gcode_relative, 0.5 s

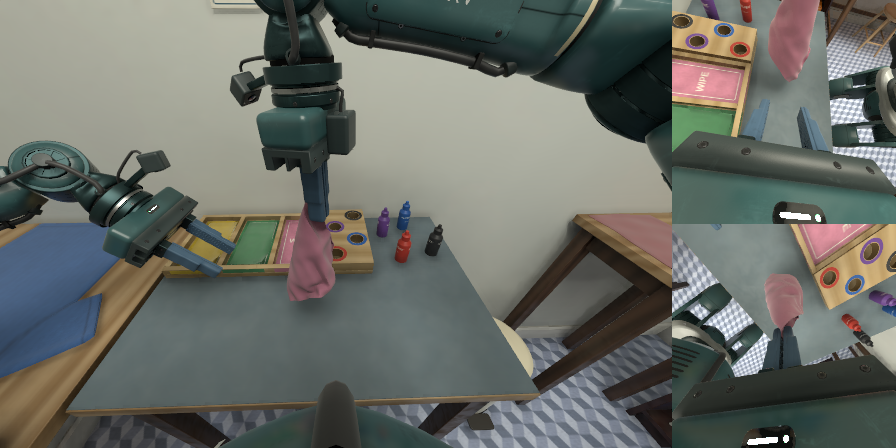R 356 22 237, -2 -5 -100, 95 -31 -1, 2. L 366 184 140, -4 -75 -66, -100 5 0, 40. Base. Head 0 37. Camera 116 0 395, 80 0 -60, 0 -100 0

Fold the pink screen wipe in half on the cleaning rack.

T1 G91 G1 X0.0 Y0.0 Z0.0 A0.0 B0.0 C0.0 S0.0
